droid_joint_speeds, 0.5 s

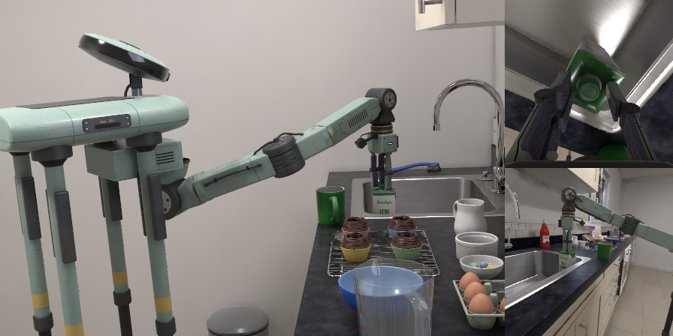R joints 58 107 -79 54 -82 109 -164, 776 -308 78, 0 0 -100, -28 -96 0, 41. Torso joints 582. Camera -572 -1568 485, 56 81 -18, 81 -58 -7

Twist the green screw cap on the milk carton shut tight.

[0.00, -0.01, 0.00, 0.01, 0.00, 0.00, -0.01, 0.70, 0.000]
